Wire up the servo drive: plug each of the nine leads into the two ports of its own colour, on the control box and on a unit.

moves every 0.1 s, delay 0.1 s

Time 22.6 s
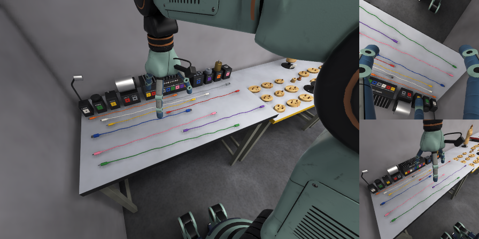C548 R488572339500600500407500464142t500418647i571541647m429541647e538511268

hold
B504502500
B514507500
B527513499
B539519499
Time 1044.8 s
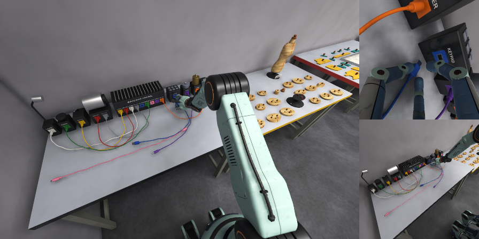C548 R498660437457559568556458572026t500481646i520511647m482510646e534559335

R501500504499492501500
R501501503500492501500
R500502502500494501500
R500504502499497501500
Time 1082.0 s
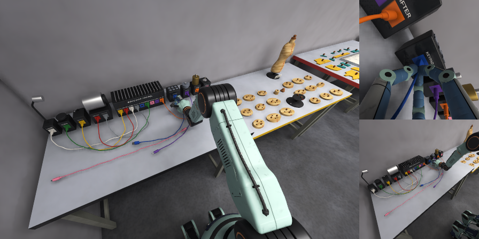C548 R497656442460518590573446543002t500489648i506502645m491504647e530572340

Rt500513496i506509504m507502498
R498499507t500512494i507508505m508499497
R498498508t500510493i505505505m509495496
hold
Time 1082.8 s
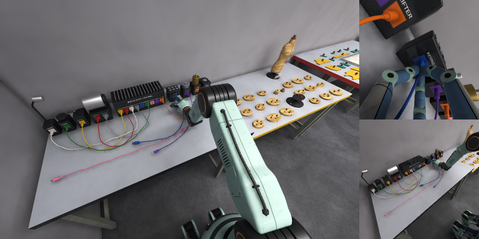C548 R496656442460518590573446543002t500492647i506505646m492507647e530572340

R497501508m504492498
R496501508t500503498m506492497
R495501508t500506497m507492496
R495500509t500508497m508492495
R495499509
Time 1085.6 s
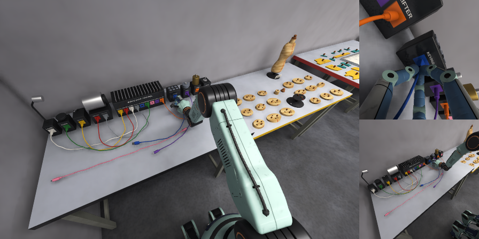C548 R497656441460518590573446543002t500491648i507505647m492505649e530571339

Rt500504495i504504503m504496498
Rt500507494m503497498
Rt500509494m502498499
R500499499t500510495
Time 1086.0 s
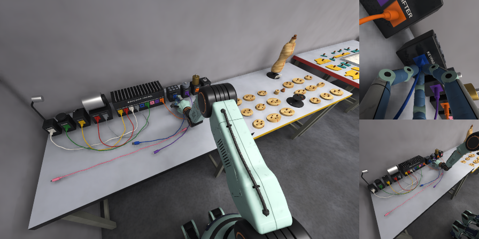C548 R501660439461518590573446542006t500491645i511510650m493505649e534575337

Rt500500496i510503499m492504500
Rt500490497m491504500
Rt500490496i510503499m490504500
Rt500489502i503500498m494503500
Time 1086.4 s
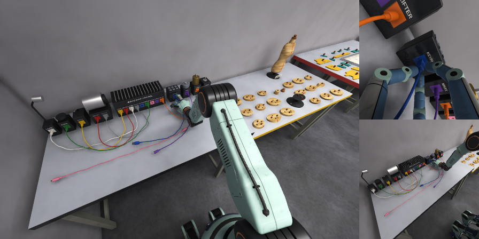C548 R497656441460518590573446543018t500487642i519512649m487509649e530571339

Rt500495504i500499498m498501499
Rt500499505i499499498
Rm501499499
hold
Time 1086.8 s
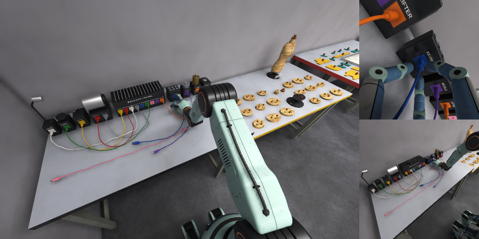C548 R497656441460518590573446543025t500480646i520511647m483510648e530571339

hold
Rm500500499
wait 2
R501496499
R502491497
R503482493
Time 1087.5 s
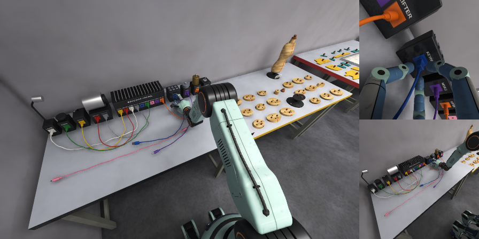C548 R497655440460518590573446543025t500481647i520511647m484510647e530570339

R504474489500499499500
R505471481498496498500
R504473474496493498500
R494480470496490498500
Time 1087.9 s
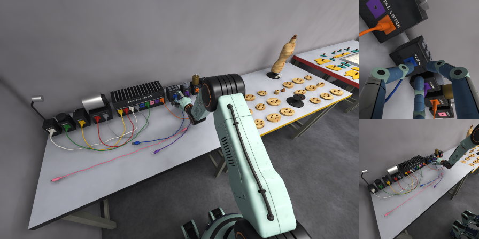C548 R499645435458519589571446545025t500481647i520511647m484510647e532559335

R482489467495486498500
R475495467495484497500
R474497466495484497500
R474499465495484497500
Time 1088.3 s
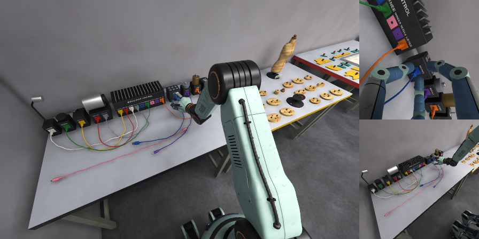C548 R492639421444527578559447561025t500481646i520511647m484510647e534547329

R475501465495484497500
R476502466495483497500
R476502466495483497500
R475503467495483496500
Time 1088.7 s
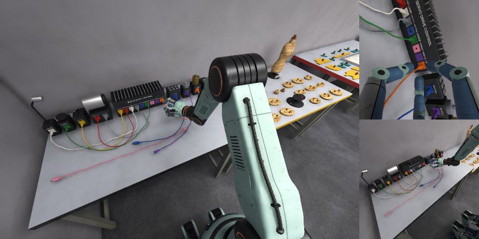C548 R481639405428534561541450576025t500481646i520511647m484510647e533542325

R473505467496483496500
R473507467496483496500
R473508467496483496500
R474510468497483496500
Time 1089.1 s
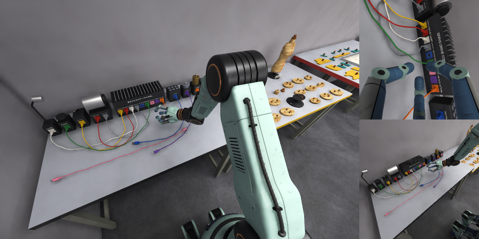C548 R469641390418542540518453586025t500481646i520511647m484510647e531540322

R474511470498483496500
R474511471498483495500
R475510471498484495500
R474509472499484496500
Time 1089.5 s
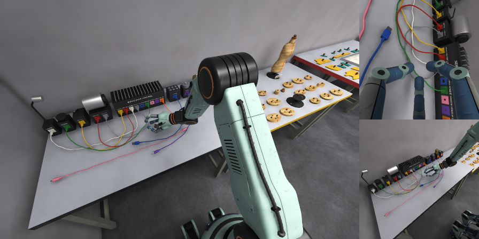C548 R458646375414549517492456589025t500481646i520511647m484510647e526541322

R473508474500483496500
R473509474500483495500
R476510476501485496500
R485515484500489496500
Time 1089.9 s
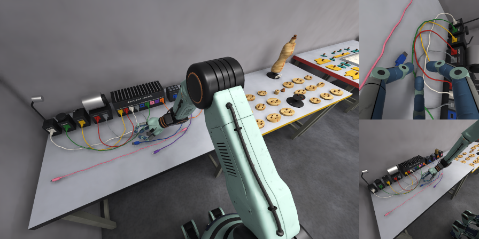C548 R446650362416555495467457584025t500481646i520511647m484510647e519544321

R493519492500492496500
R498516498500496498500
R499510499499499499500
R500504499
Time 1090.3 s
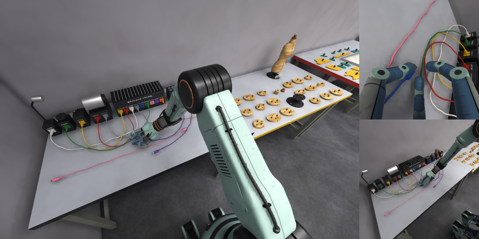C548 R442657358420559486455459579025t500481646i520511647m484510647e515549323

hold
hold
hold
R499501501500498500500
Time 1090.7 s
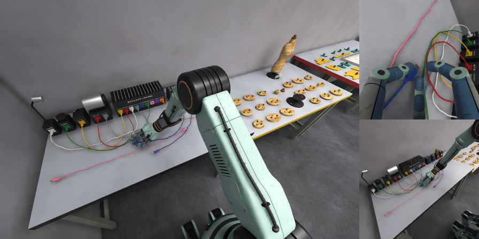C548 R442658357421559485455460580025t500481646i520511647m484510647e515550323

R499502502500497500500
R498503503500498500500
R498502503
R498503502
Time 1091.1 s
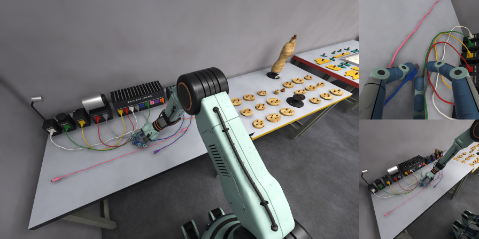C548 R441659358421559483453460578025t500481646i520511647m484510647e514551324

R499505502
R499505501
R500504500
R500504499
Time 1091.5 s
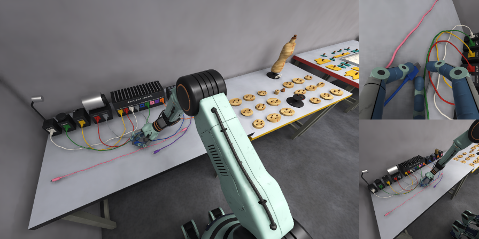C548 R441661359421559483453460578025t500481646i520511647m484510647e514553325

R500504500
hold
R500502500
hold
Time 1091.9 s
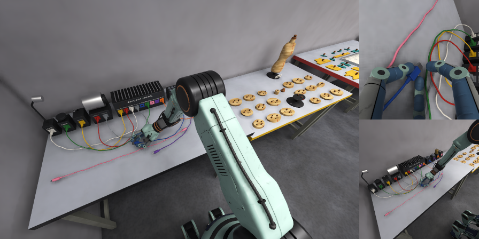C548 R441662359421559483453460578025t500481646i520511647m484510647e514554326

hold
Rt500499500
Rt500498501
hold
R500501500t500497501
R500502500t500497501
Rt500496501
Rt500496502
Rt500495502
hold
Rt500500502m503498500
Rt500503501
R500502500t500506501
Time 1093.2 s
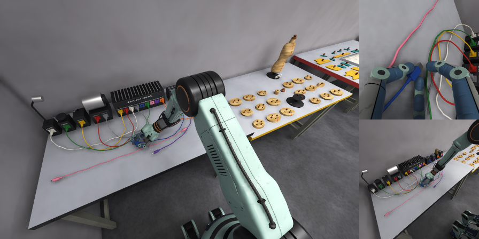C548 R441663359421559483453460579024t500482647i520511647m484509647e514554326

Rt500507500
Rt500506499m502497500
Rt500504498m503495499
Rt500501496m504492498
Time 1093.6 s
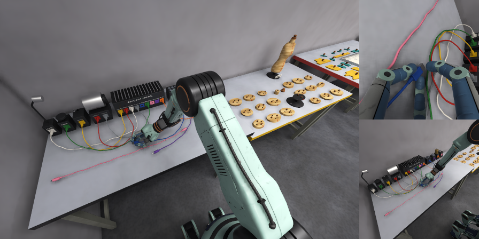C548 R441663359421559483453460578020t500487648i520511647m486510647e514554326

Rt500498495m505490496
Rt500496495m505489495
Rm504489495
Rt500501499m503492496
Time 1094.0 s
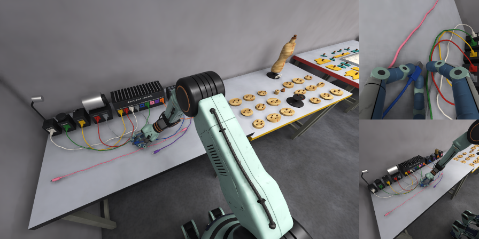C548 R441663359421559483453460578021t500482644i520511647m487506646e514555326

Rt500505502m502495497
hold
hold
Rm501505502
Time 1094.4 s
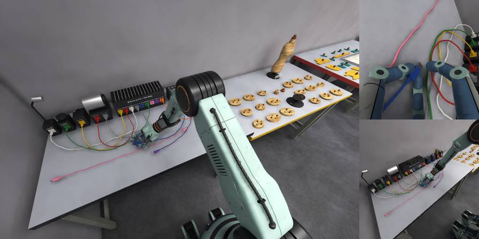C548 R441663359421559483453460578021t500482646i520511647m486505645e514554326

Rm501507503
Rm502508503
Rt500502500m503503501
Rt500502501m501498500
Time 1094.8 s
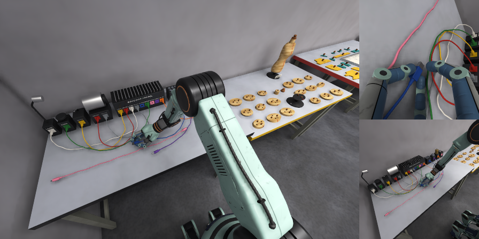C548 R441663359421559483453460578022t500485646i520511647m487513648e514555326

Rt500502501m500495498
Rt500502500m499493497
Rt500502500m498490496
Rm498488495
